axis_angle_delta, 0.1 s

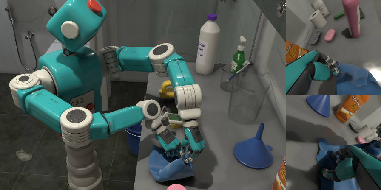R 390 128 10, -1 18 -98, 100 7 0, 20, tips 10 10 82, 10 51 83, 4 29 49, -7 26 43, -14 26 39. L 479 71 98, -19 -27 -94, -98 0 20, 0, tips 8 -26 81, 11 -36 82, 4 -30 42, -6 -28 37, -14 -28 34. Camera 789 -336 654, -62 53 -58, 65 76 1

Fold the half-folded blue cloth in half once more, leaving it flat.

right position: 0.1 0.0 -0.3; rotation: -0.85 -0.35 -0.39 0.2; gripper: 0.7; thumb: 0.1 1.1 -0.1; index: 0.1 -1.0 -0.2; middle: 0.0 0.0 -0.2; ring: 0.0 0.0 -0.1; little: 0.0 0.0 -0.1
left position: 0.1 0.0 0.0; thumb: 0.4 -1.3 -0.5; index: 0.1 1.0 -0.4; middle: 0.0 0.0 0.0; ring: 0.0 0.0 0.0; little: 0.0 0.0 0.0
